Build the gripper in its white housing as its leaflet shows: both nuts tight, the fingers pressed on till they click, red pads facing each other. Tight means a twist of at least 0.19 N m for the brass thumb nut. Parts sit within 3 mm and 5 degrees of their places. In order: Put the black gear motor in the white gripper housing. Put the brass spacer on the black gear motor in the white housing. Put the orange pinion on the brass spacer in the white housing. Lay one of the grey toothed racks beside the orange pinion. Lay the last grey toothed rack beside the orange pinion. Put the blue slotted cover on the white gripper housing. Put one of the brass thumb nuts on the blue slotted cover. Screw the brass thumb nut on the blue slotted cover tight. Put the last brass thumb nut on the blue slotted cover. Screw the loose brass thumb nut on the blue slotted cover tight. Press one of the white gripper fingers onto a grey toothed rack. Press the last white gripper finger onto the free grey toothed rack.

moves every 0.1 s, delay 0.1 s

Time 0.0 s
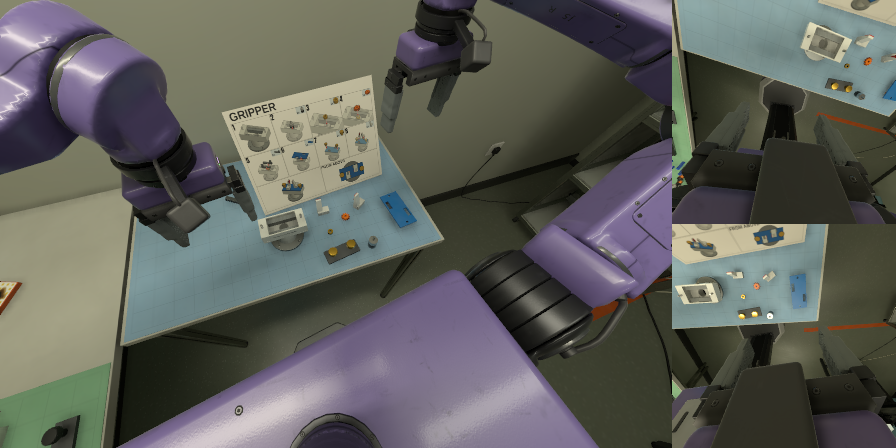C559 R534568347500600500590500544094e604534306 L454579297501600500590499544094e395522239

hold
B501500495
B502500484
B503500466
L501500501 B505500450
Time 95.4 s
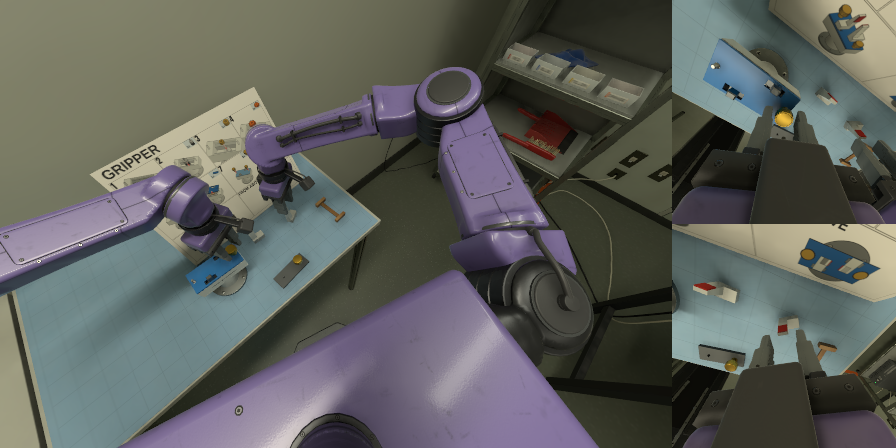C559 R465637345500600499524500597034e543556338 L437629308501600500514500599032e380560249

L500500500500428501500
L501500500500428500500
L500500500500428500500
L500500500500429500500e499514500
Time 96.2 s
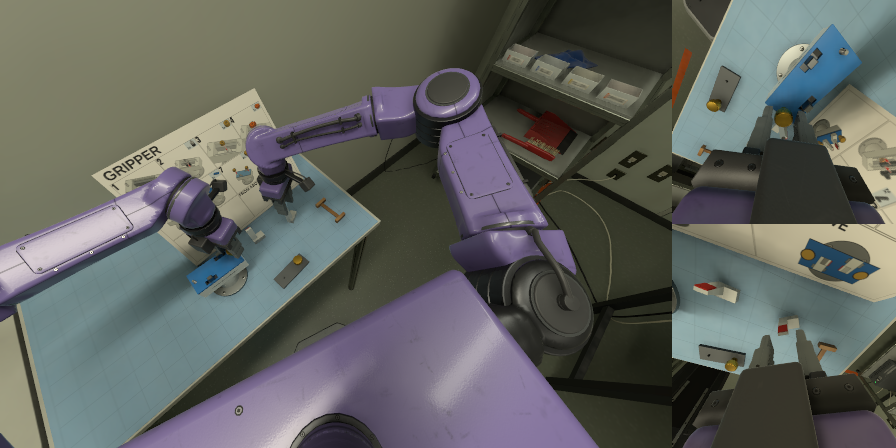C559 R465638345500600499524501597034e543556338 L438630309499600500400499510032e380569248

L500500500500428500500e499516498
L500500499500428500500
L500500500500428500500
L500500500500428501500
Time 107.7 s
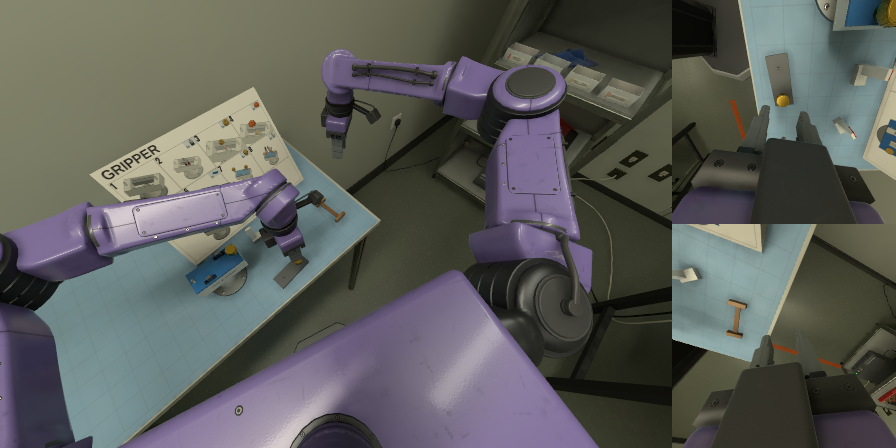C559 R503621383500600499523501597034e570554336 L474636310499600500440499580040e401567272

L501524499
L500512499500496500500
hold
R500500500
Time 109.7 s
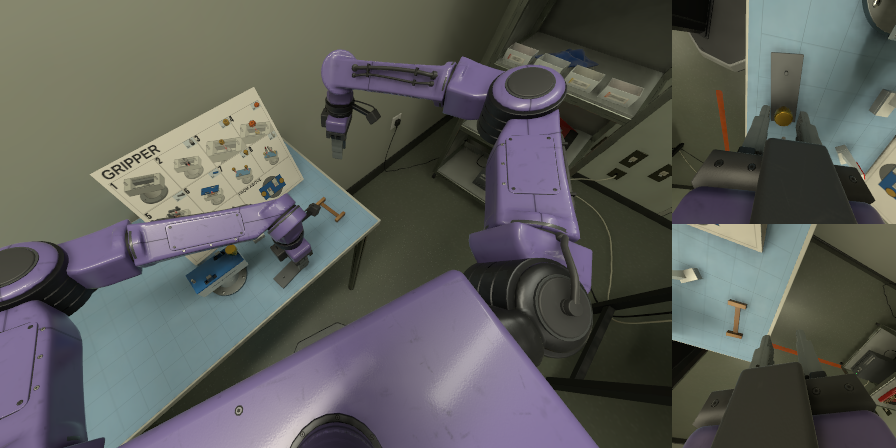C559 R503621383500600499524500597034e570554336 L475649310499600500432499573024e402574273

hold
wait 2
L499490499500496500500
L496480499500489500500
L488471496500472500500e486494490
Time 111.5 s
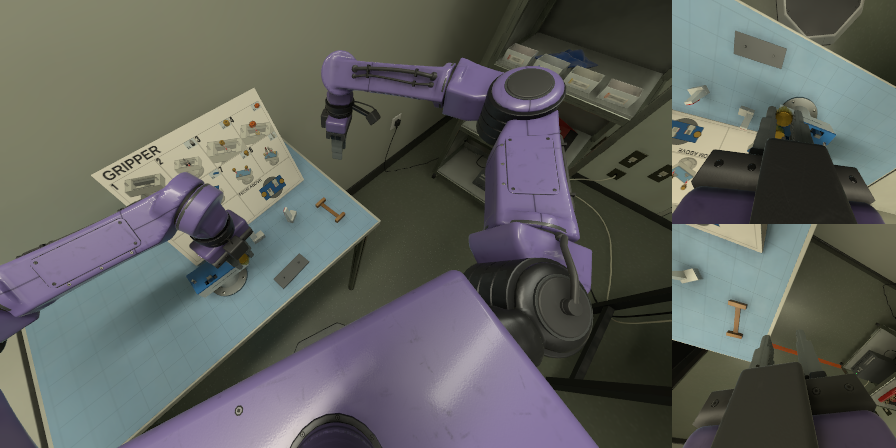C559 R503622383500600499524501597034e570555337 L445623302500600500460500408023e379575246

L465476487499434501500
L465476487499435500500
L465477487500435500500
L466479488500434500500
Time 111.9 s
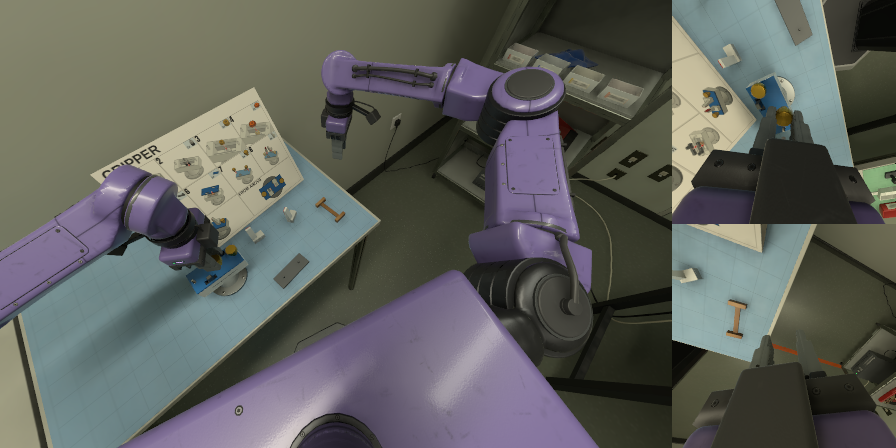C559 R503621383500600499524501597034e570555337 L433615298500600500533500406023e374574236

L467483489500434500500
L470492490499434500500
L474502491499437500500
L481515493499446500500
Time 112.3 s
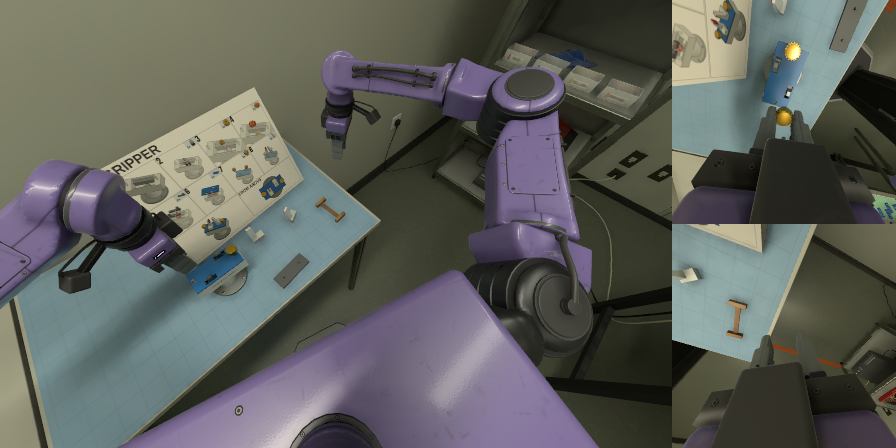C559 R503621383500600499524500597034e570555337 L421610293501600500588499453023e372575227

L488524496500456500500e501525488
L493530498500464500500e506545493
L495532498500470500500e512558496
L496533498500475500500e515558495
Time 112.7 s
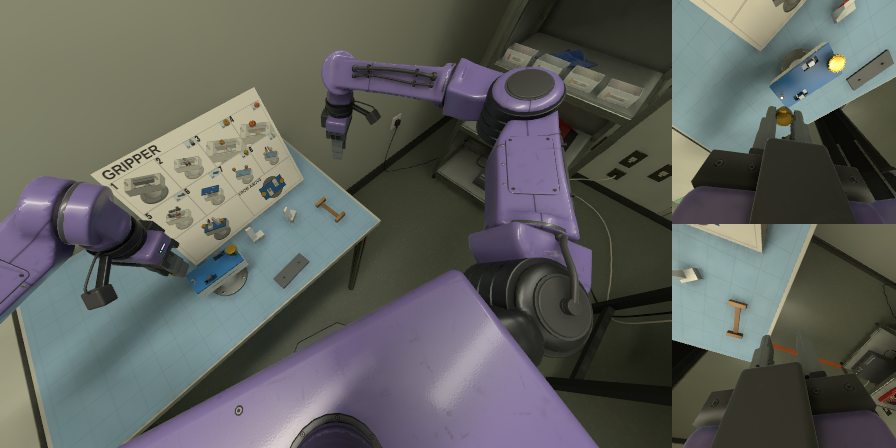C559 R503621383500600500524500597034e570555337 L417617292501600500600499502023e373586224

L498528498500482500500e514545494
L499518499e510527496
hold
L500502500
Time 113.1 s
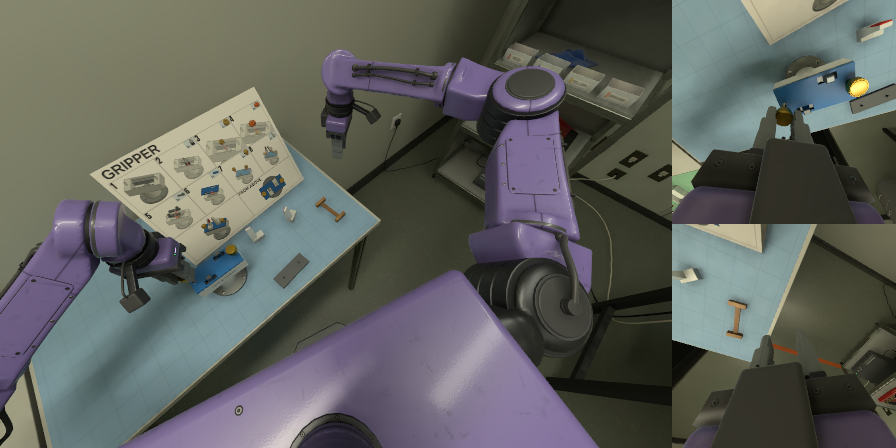C559 R503621383500600500524500597034e570555337 L416625291501600500598499522023e377598223

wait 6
L501500500
hold
L501502500
L501504500
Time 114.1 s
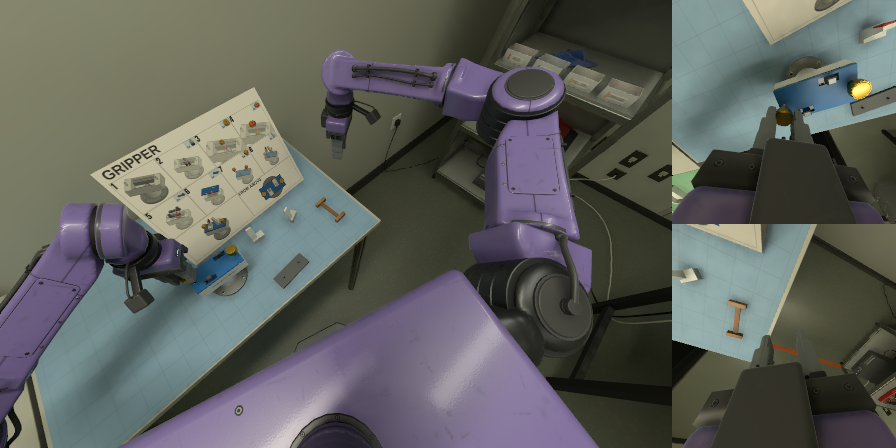C559 R503621383500600499524500597034e570555337 L416626291501600500598499522023e377598223

L501507500
L500507500
L500506500
hold
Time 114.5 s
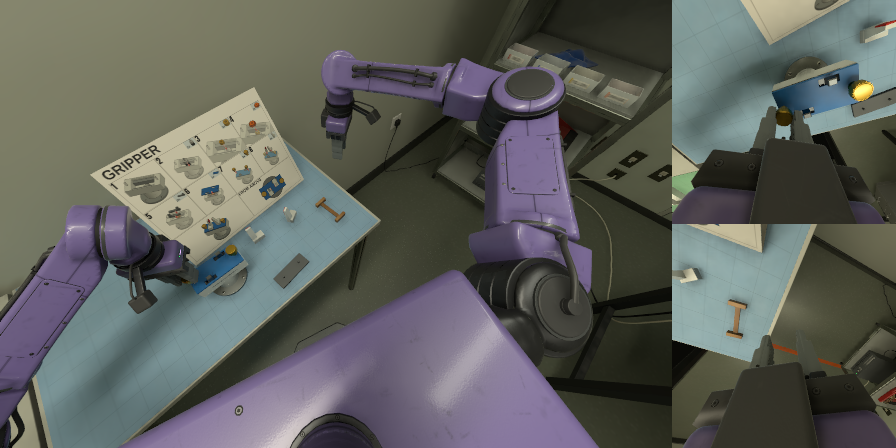C559 R503621383500600499524500597034e570555337 L417628291501600500598499522023e378600222

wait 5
L500500500
L500501500
L500502500
L500503500500504500500
L500503500500523500500
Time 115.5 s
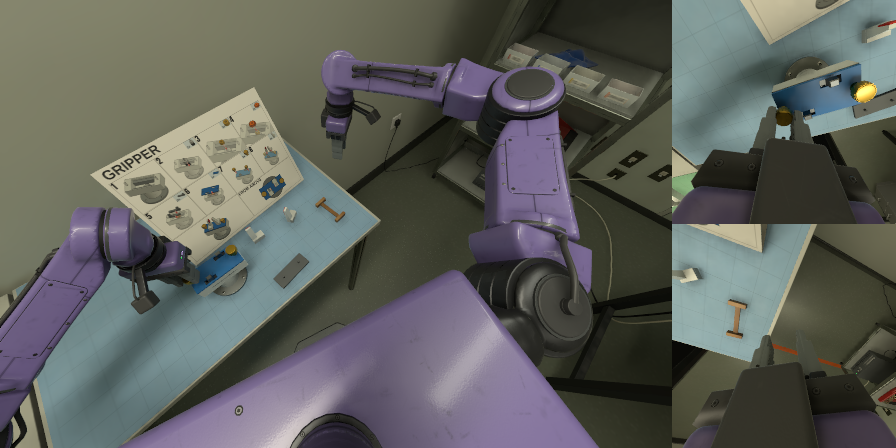C559 R503621383500600500524500597034e570555337 L416629291501600500598499522023e378600222

L500503500500545500500
L500503500500562500500
L500502500500570501500
L500502500500572501500
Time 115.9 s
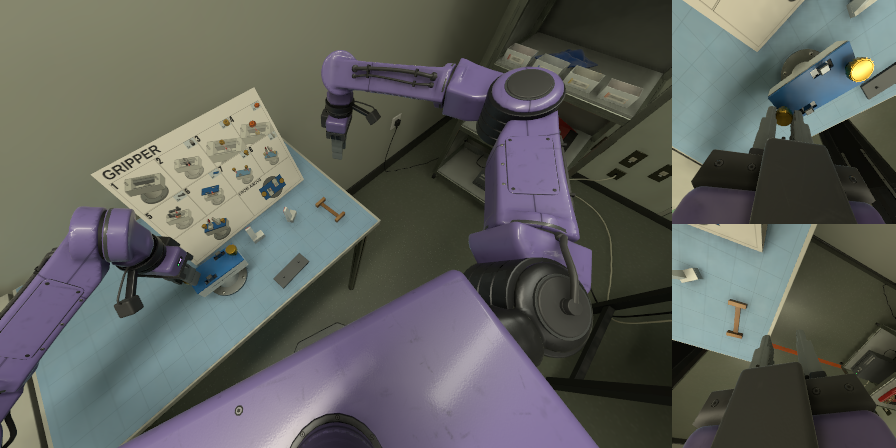C559 R503621383500600500524500597034e570555337 L416629292501600500597499475023e376595222

L501502500500573501500
L501502500500573501500
L501502500500573501500
L501502500500572501500
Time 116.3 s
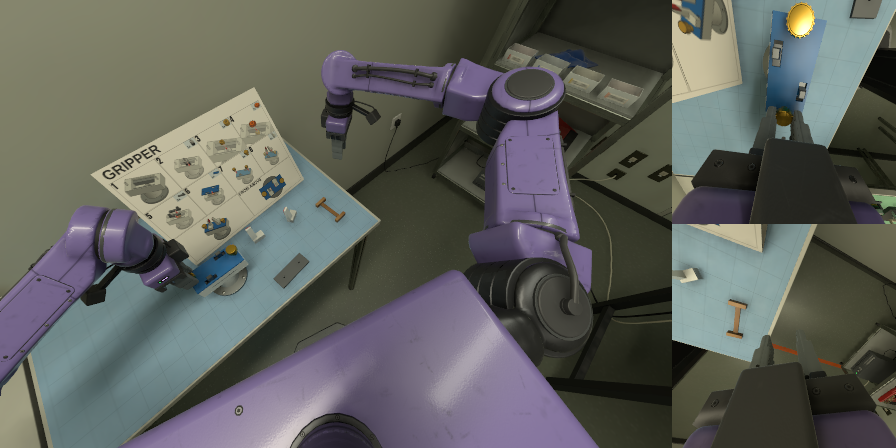C559 R503621383500600500524500597034e570555337 L417629292500600500548500412023e374589221

L501502500500572500500
L501502500500572500500
L501502500500573500500
L502502500500573500500
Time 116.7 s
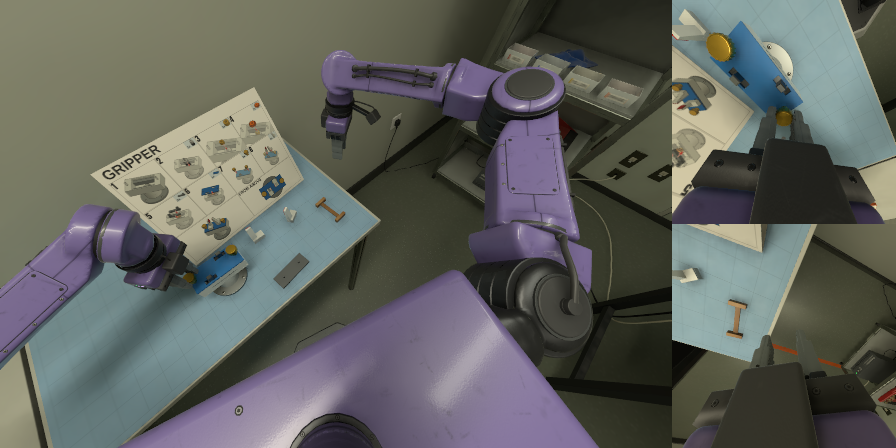C559 R503621383500600500524500597034e570555337 L418629293500600500470500405023e372584221

L502501499500573500500e498489500
L501501499500573500500
L501501499500573500500
L501501499500572501500e499492500
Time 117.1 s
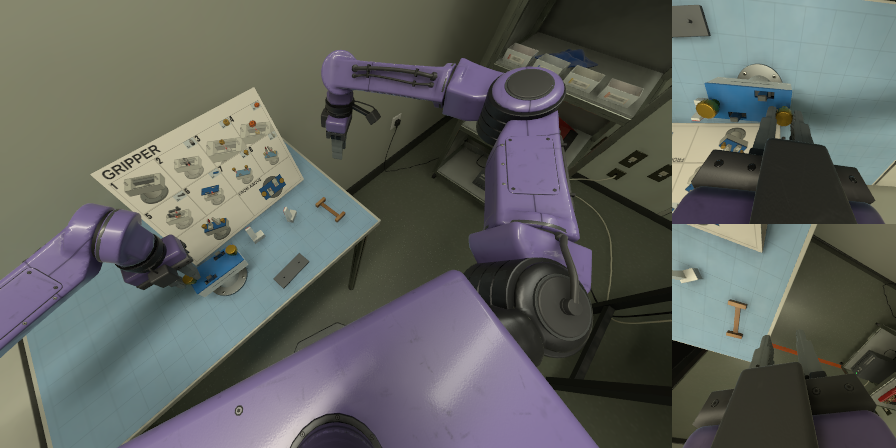C559 R503621383500600499524500597034e570555336 L418629292500600500410500457023e372579221

L501502499500572501500
L501502499500572501500
L501501499500572500500
L500501499500572500500
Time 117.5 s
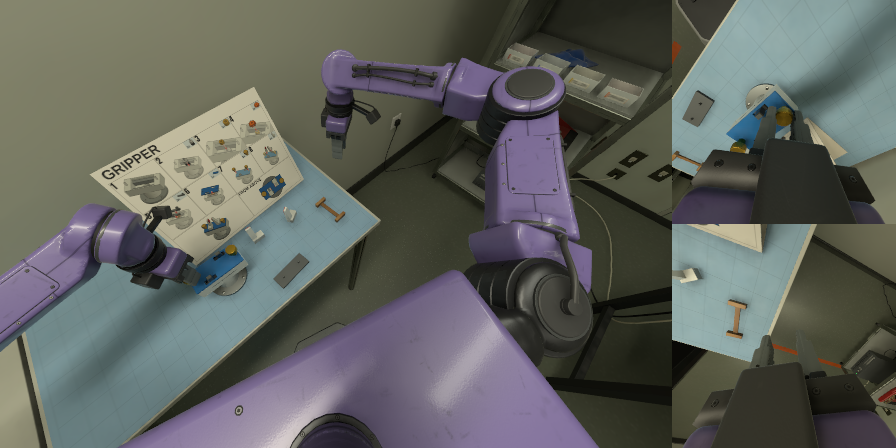C559 R503621383500600500524500597034e570555337 L418629291499600501407499536023e371576221

L500501499500572500500e500493500
L500501499500572501500
L500501499500572501500
L500501499500572501500
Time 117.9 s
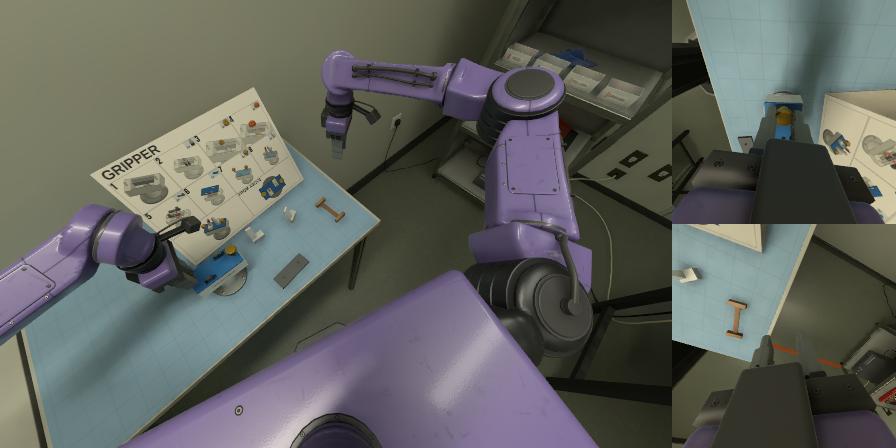C559 R503621383500600499524500597034e570555337 L418629290500600501462499592023e371574221

L500501500500572501500
L500501500500573501500e500492502
L500501500500573500500
L500501500500572500500
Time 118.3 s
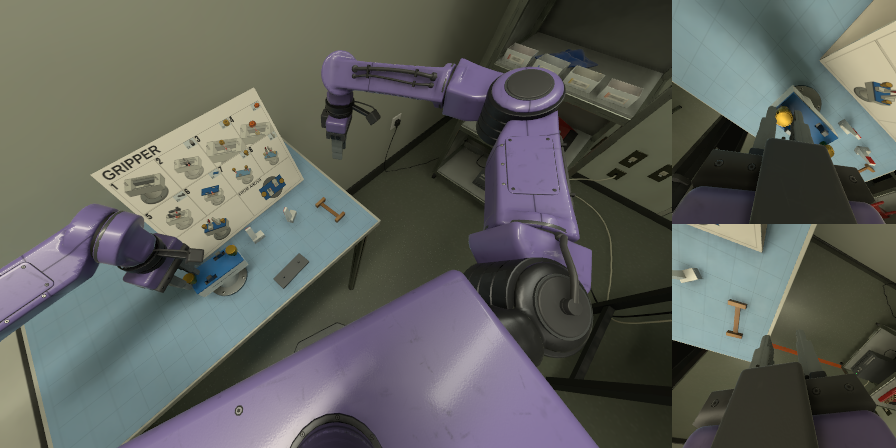C559 R503621383500600500524500597034e570555337 L417629291500600501541499591023e371570222

L500501500500572500500e500494501
L500501500500571501500
L500501500500568501500
L500501500500549500500e500490500
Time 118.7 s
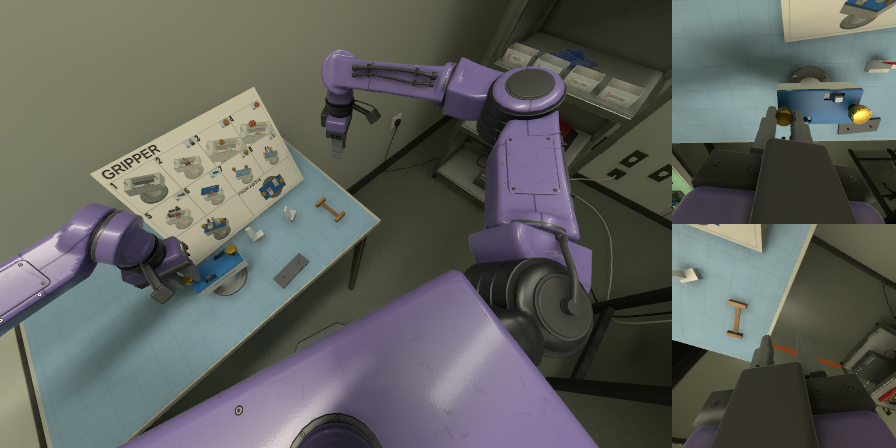C559 R503621383500600500524500597034e570555337 L417629291501600500594499533023e371568222

L500501500500528500500
hold
hold
hold
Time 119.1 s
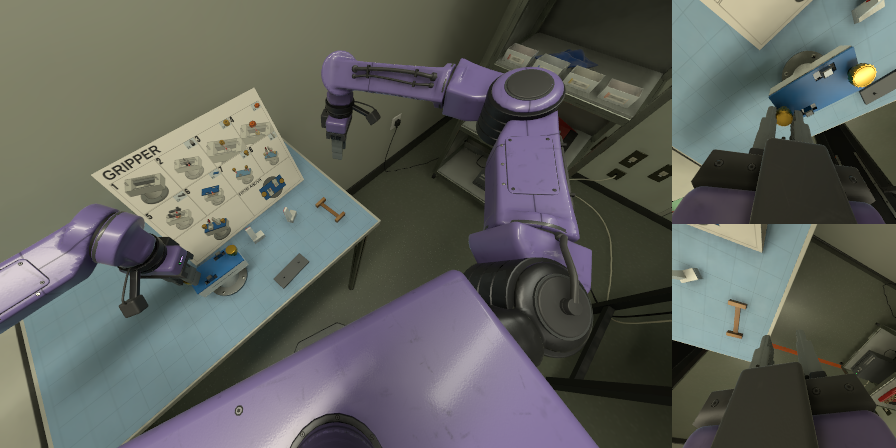C559 R503622383500600500524500597034e570555337 L416629291501600500600499500023e371566222

hold
L500501500500500500515
L500501500500500500510
hold
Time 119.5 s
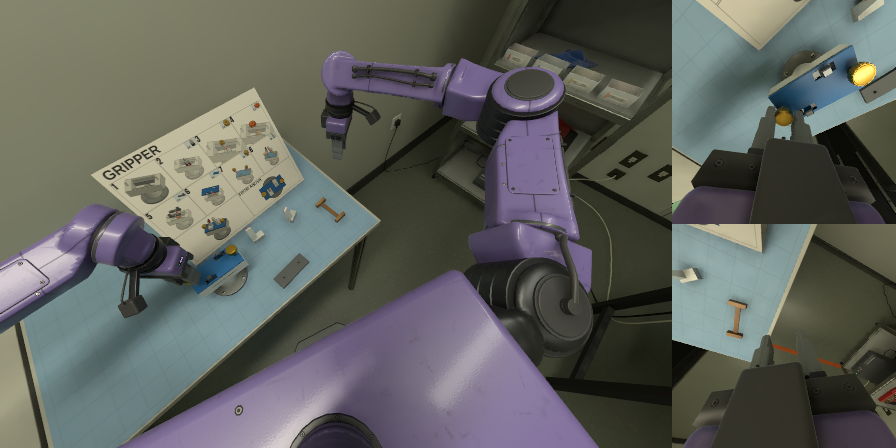C559 R503622383500600499524500597034e570555337 L416629291501600500600499499033e371566221

hold
L501499500500496500500
L501499501500489500500
L500499501500475500500
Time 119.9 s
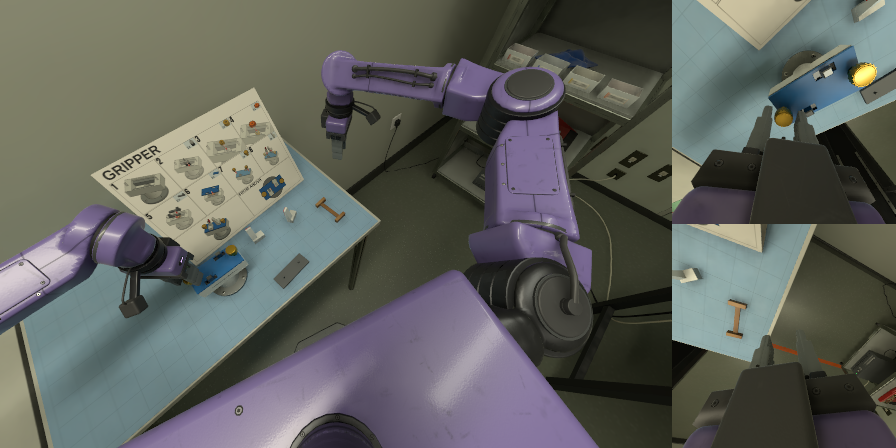C559 R503622383500600500524500597034e570555337 L417629291501600500600499503033e371566222

L500500501500457500500
L499500500500442500500
L500500500500433500500
L499500500500430500500
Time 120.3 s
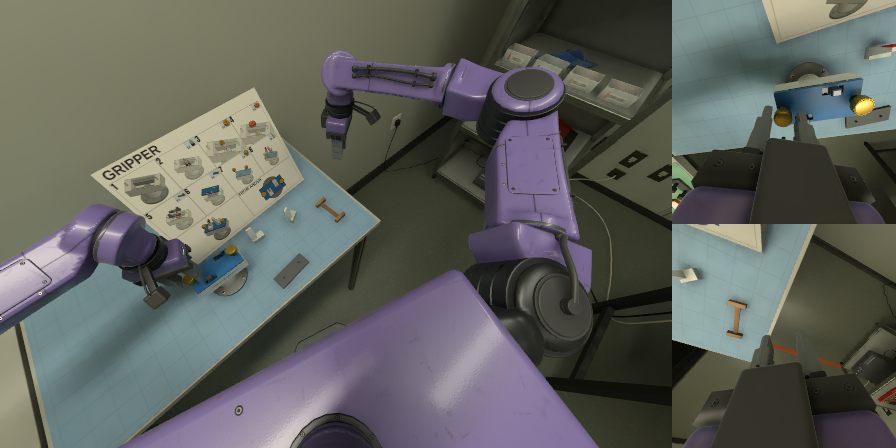C559 R503622383500600499524500597034e570555337 L417629291501600501584499555033e371567222

L500500500500429500500e499509500
L500501499500429500500
L500500499500429500500
L500500500500430500500
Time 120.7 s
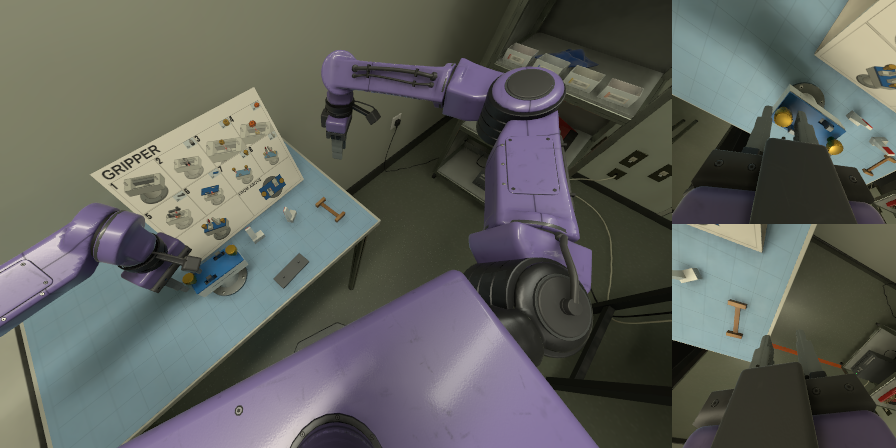C559 R503621383500600499524500597034e570555336 L417629290500600501519499598033e371570222

L500500500500430500500e500510499
L500500500500430500500
L500500500500429500500
L500500499500429500500
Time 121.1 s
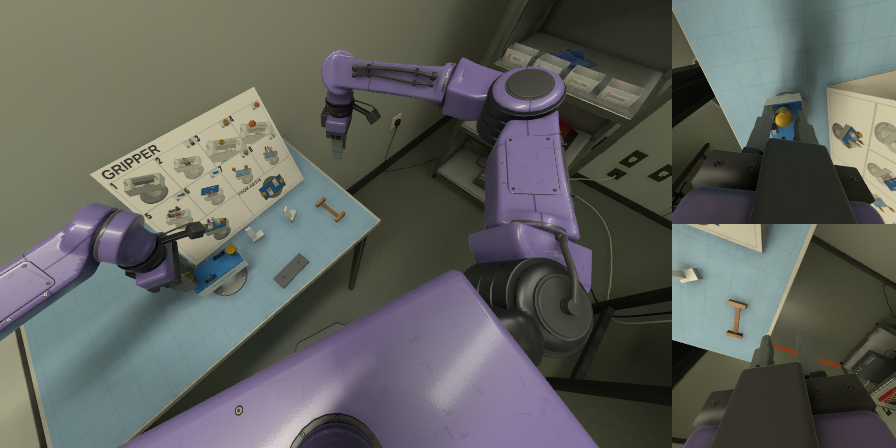C559 R503621383500600500524500597034e570555336 L418629291500600500443499582033e371573222

L500500500501429500500
L500500500501429500500e500511497
L500500500500429500500
L500500500500429500500
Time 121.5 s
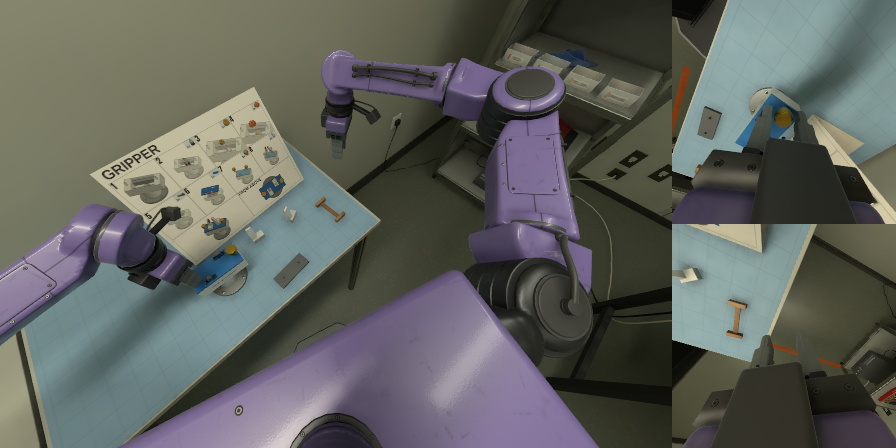C559 R503621383500600499524500597034e570555337 L418629291499600501401499516033e371575221

L500500500500430500500
L500500500500430500500
L500500500500430500500e502512501
L501500500500429500500
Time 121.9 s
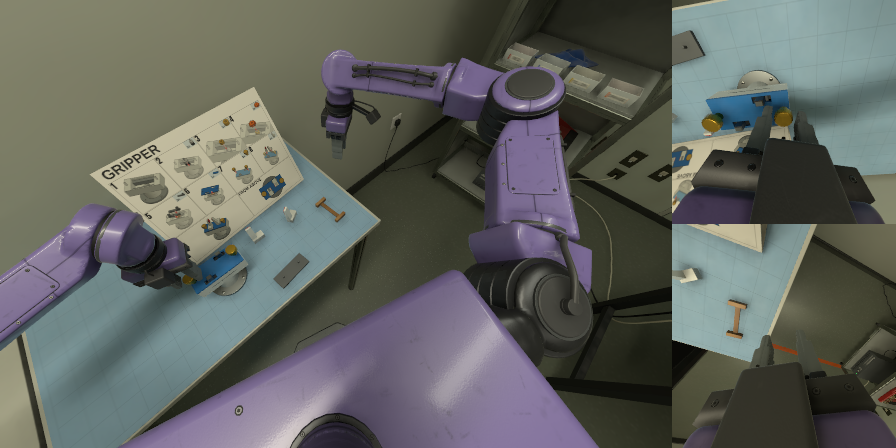C559 R503621383500600499524500597034e570555337 L418629292499600500419499441033e371578221

L501500500500429500500
L501500500500429500500
L501500500500429500500
L500500500500430500500e502514499
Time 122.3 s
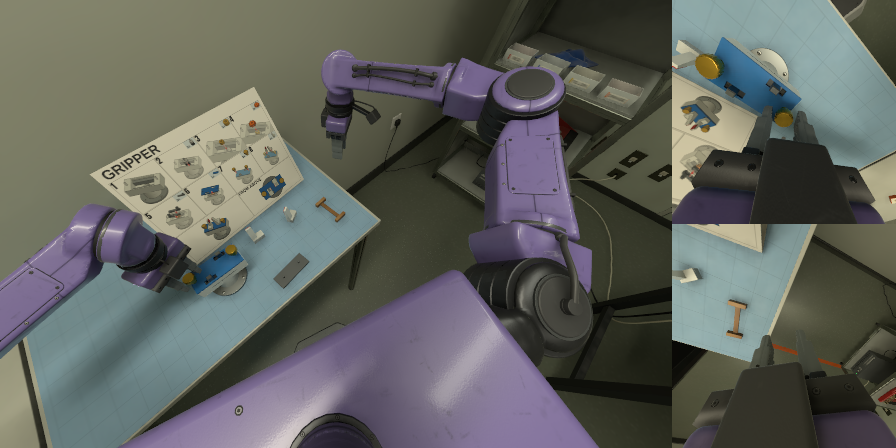C559 R503621383500600499524500597034e570555337 L418629292500600499487499401033e372582221

L500500500500430500500
L500500499500430500500
L500500499500429500500
L500500499500429500500
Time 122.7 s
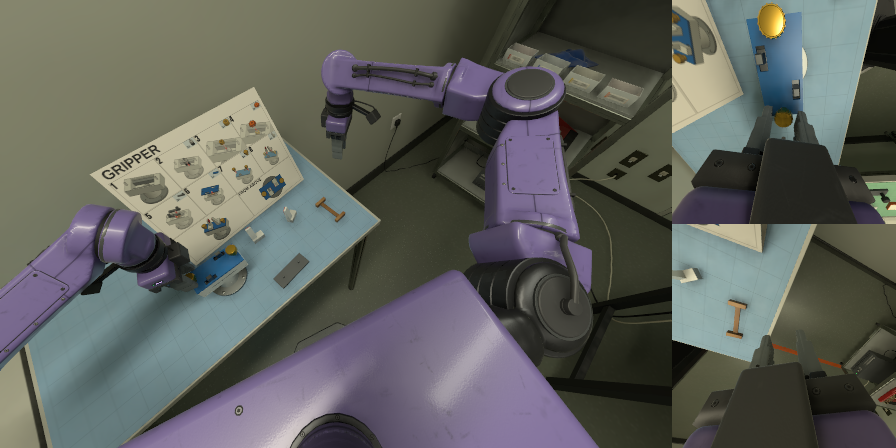C559 R503621383500600499524500597034e570555337 L417629292500600499561499421033e373586221

L500500500500429500500
L501500500500431500500
L501500500500435500500e508525502
L500500500500442500500e516542503
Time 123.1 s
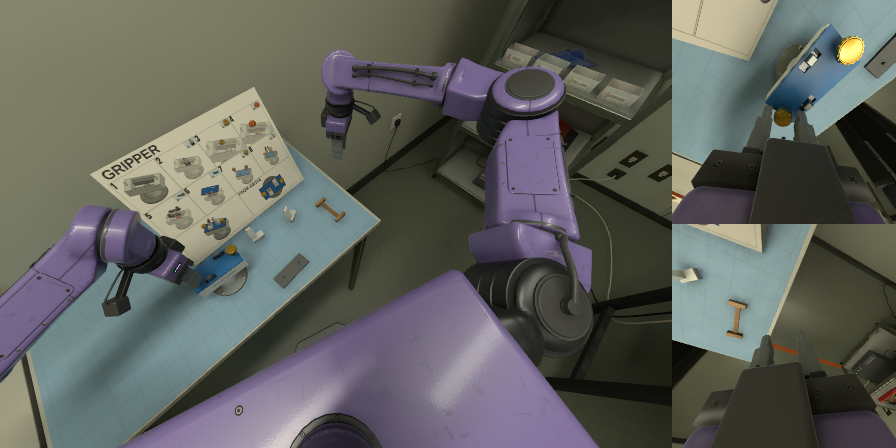C559 R503621383500600499524500597034e570555337 L417629291500600500599500488033e374591222

L500501500500459499500
L500501500500477499500
hold
hold
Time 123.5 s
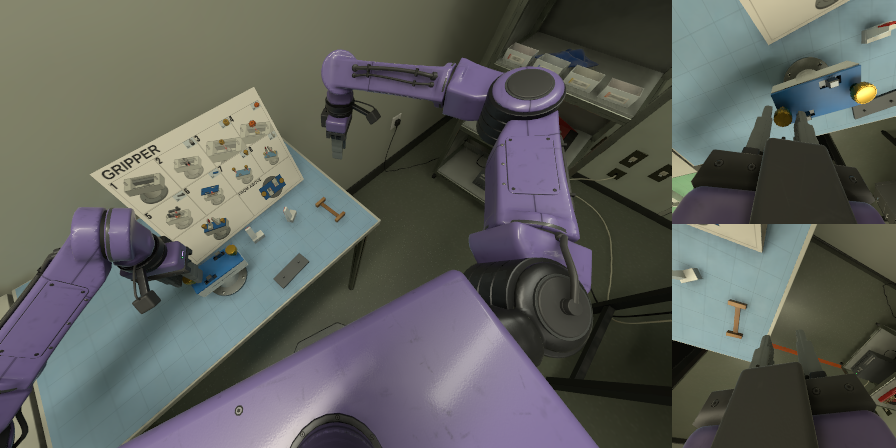C559 R503621383500600499524500597034e570555337 L417629291501600500597499524033e378600222

hold
L500500500500500501467
hold
hold
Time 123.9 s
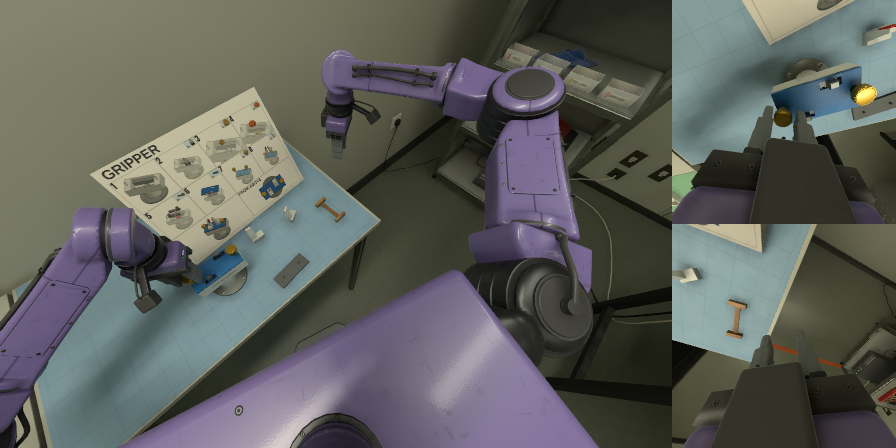C559 R503621383500600500524500597034e570555337 L417629291501600500597499524023e378600222

hold
L501500499500504500500
L501500499500523500500
L501499499500545500500
L501499499500562500500
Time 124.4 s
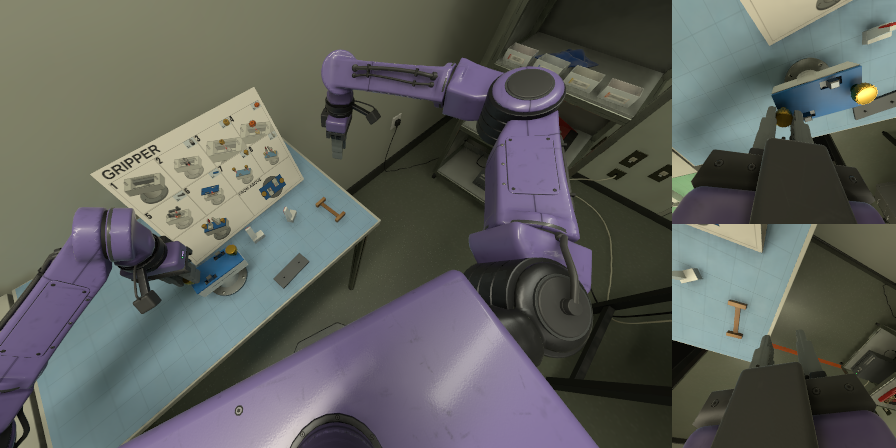C559 R503621383500600499524500597034e570555336 L417629291501600500599499513023e377599222

L501499499500569500500
L501499500500572501500
L501499500500572501500
L500499500500572501500
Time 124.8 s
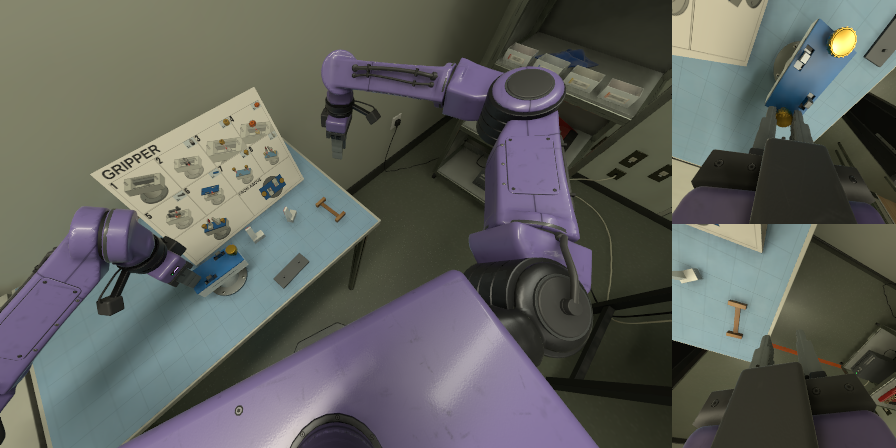C559 R503621383500600500524500597034e570555337 L417629292501600500580499441023e375593222

L500499500500572501500
L500499500500572501500
L500499500500572501500
L500499500500571500500
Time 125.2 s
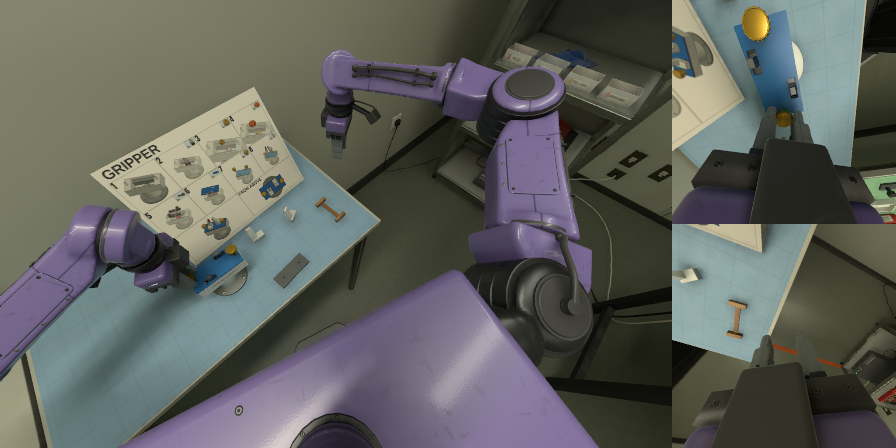C559 R503621383500600500524500597034e570555337 L417629292500600499512499401023e373587221

L500499500500571500500
L500499500500571500500e498489500
L500499501501572500500
L500499501501572500500
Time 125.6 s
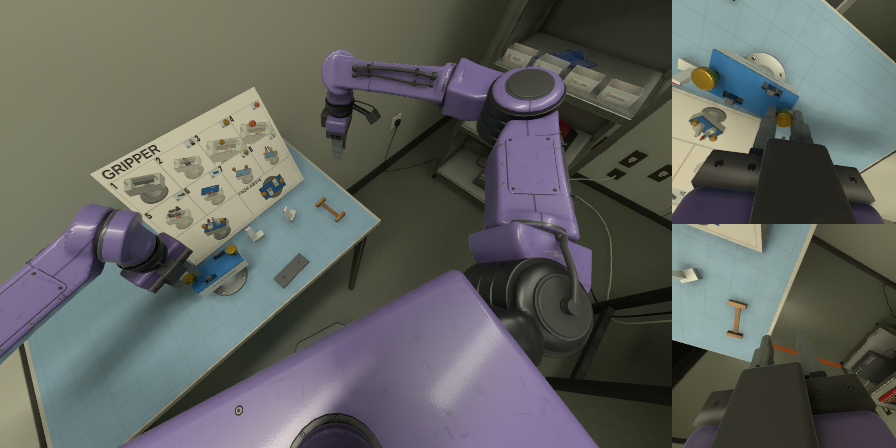C559 R503621383500600500524500597034e570555337 L418629292500600499437499423023e372582221

L500499501501572500500
L501499501501572500500
L501499501500572500500e498491500
L501499501500572500500
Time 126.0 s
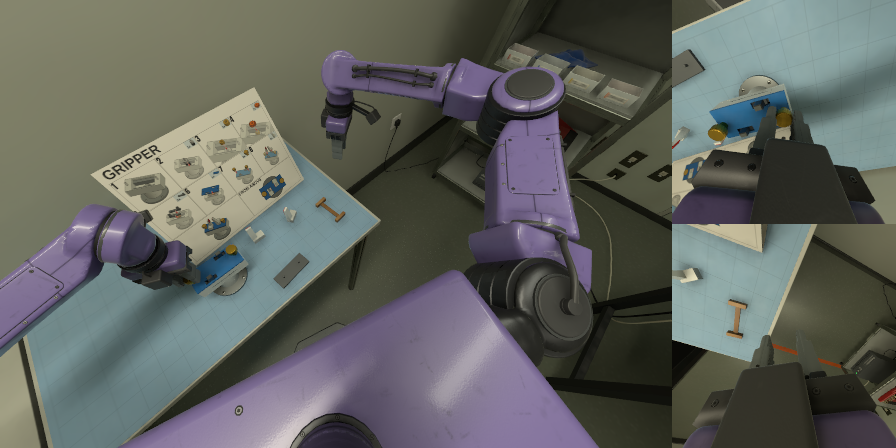C559 R503621383500600500524500597034e570555337 L419629292499600500400499493023e372578222

L501499501500571500500
L501499501501571500500
L501499501501571500500e499490499
L501499500500572500500
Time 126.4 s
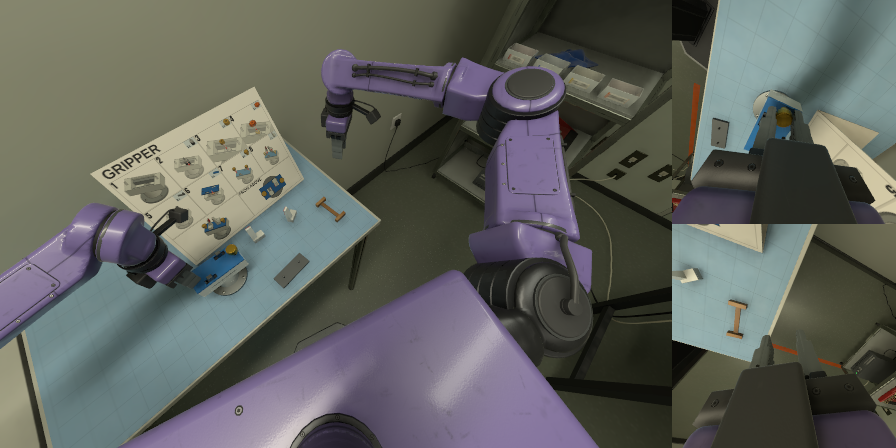C559 R503621383500600500524500597034e570555337 L418629291499600501426499567023e371575222

L501499500500572500500
L501499500500572500500e500492501
L501499500500572500500
L501499500500572500500
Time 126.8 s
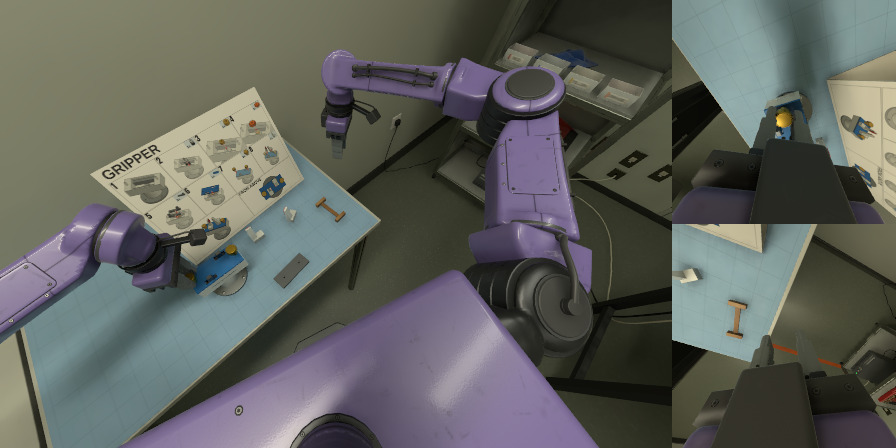C559 R503621383500600499524500597034e570555337 L418629290500600501497499600023e371572222

L500499500500572500500e500493500
L500499500500572500500
L500499500500572500500
L500499500500571500500
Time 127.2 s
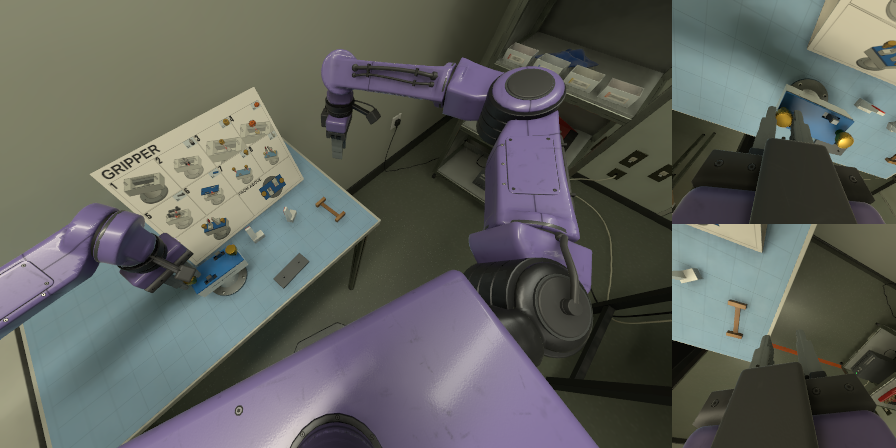C559 R503621383500600499524500597034e570555336 L417629291501600501571499571023e371570222

L500498500500568500500e500495501
L500498500500549500500
hold
L500498500500510500500
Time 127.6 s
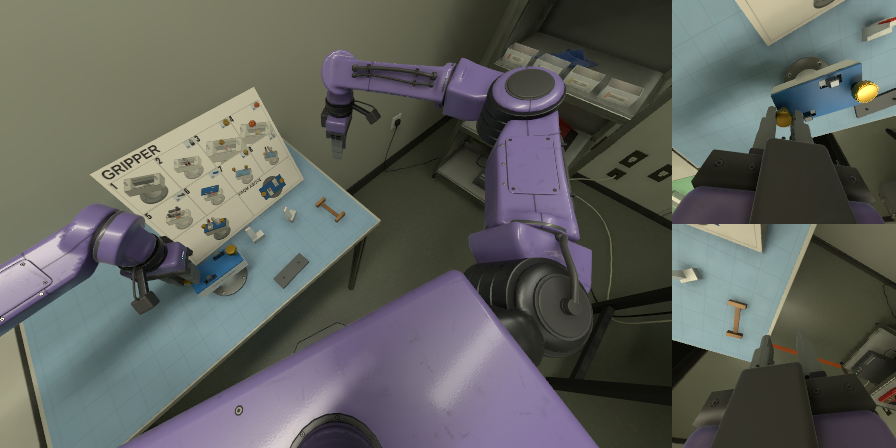C559 R503621383500600499524500597034e570555336 L416630291501600500600499509023e371569222

hold
hold
hold
L500498500500500500515
